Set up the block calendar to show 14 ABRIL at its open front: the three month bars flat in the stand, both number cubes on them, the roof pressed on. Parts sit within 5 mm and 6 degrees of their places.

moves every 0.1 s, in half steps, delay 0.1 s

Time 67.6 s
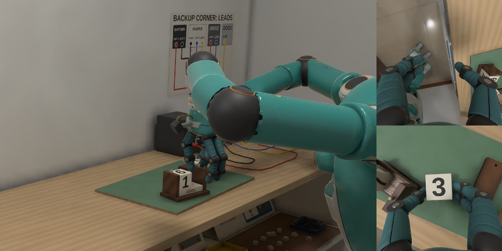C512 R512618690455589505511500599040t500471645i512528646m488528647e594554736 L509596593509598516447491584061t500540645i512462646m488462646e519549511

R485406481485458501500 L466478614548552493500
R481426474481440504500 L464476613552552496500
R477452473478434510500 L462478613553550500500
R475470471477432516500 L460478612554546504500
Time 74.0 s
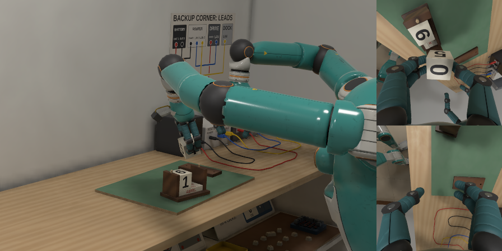C512 R537599700498600496412500547059t500461645i512538647m488538647e604546737 L504601666519594528454484587040t500529645i512472646m488472646e521553582

R506500503 L514522503464458505500
L510522502475470505500
L506520501485484503500
L502514498
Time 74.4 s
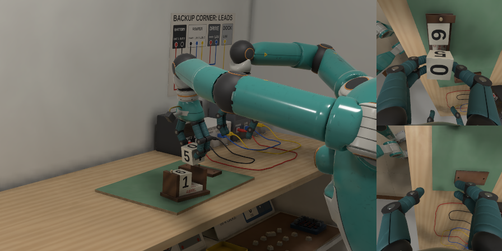C512 R539599701500600500412500547059t500461645i512538647m488538647e604546737 L506606665511599509432501573040t500529645i512472646m488472646e527552591

L500506498500498502500
hold
L500500502500500500500
hold
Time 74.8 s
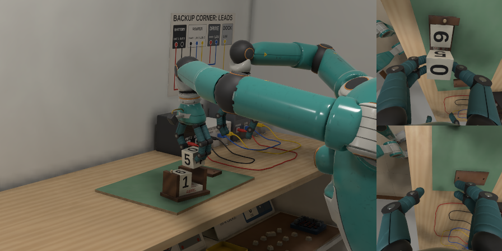C512 R538599701500600500412500547059t500461645i512538647m488538647e604546737 L506608665510599508431502572040t500529645i512472646m488472646e527553591

hold
hold
L500506498
L500512498502498498500
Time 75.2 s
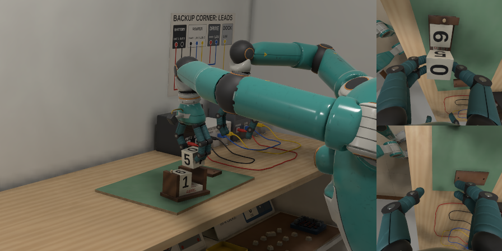C512 R538599701500600500412500547059t500461645i512538647m488538647e604546737 L506608665511599508431502572040t500529645i512472646m488472646e527553591

L496514497
L494510497500498502500
L496508497495500505500
L500508500493500507500
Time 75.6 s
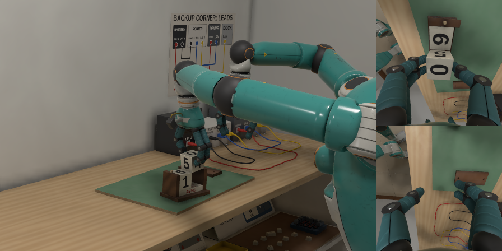C512 R538599701500600500412500547059t500461645i512538647m488538647e604546737 L506611665510599507430502571040t500529645i512472646m488472646e526554590

L504508503492500509500
L504508503490500510500
L504510503490500508500
L504510503493500507500
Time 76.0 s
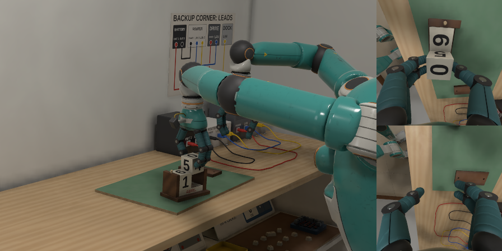C512 R538599701500600500412500547059t500461645i512538647m488538647e604546737 L506612665503600500430502571040t500529645i512472646m488472646e529554594

hold
L500500500500500502500
L500500500
hold
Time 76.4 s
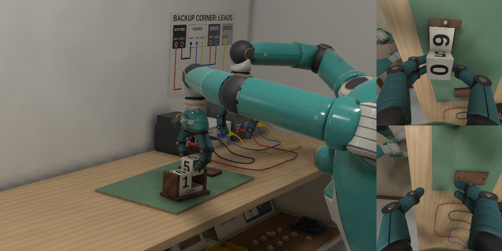C512 R538599701500600500412500547059t500461645i512538647m488538647e604546737 L506613665501600499430502571040t500529645i512472646m488472646e530554595

L500502500
L500514500
L500526498
L500534500
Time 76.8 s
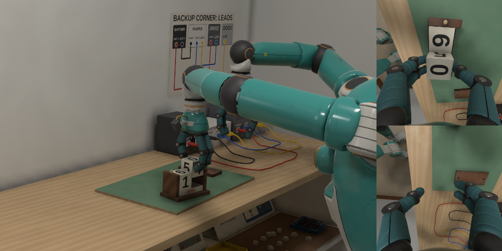C512 R538599701500600500412500547059t500461645i512538647m488538647e604546737 L507616665501600499430502571040t500529645i512472646m488472646e529555595

L500532500
L500524502
L500516502
hold
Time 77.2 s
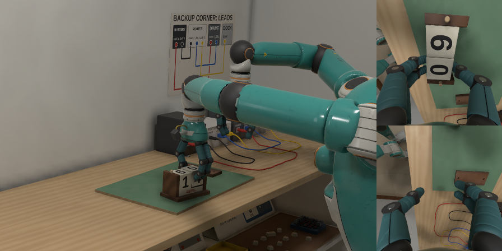C512 R538599701500600500412500547059t500461645i512538647m488538647e604546737 L507622666501600499430502571040t500529645i512472646m488472646e530558595

hold
hold
R488514512500524500500t500496500i500504500m500504500 Lt500489497i500509498m500509498
R475526524500550500500t500495500i500505500m500505500 Lt500496499i500503499m500503499
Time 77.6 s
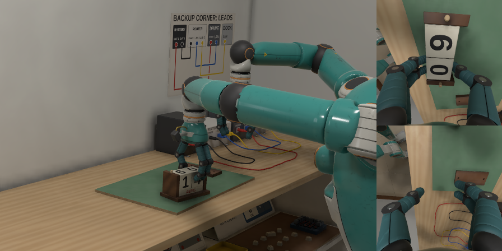C512 R537600702500600500415500553061t500460645i512539647m488538647e604546737 L507622666501600499430501571040t500529645i512472646m488472646e530558595

R468532530500564500500 Lt500501500i500499500m500499500
R466530530500568500500 Lt500502500i500498500m500498500
R466530530500568500500 Lt500503500i500497500m500497500
R466530530502568500500 Lt500504500i500496500m500496500
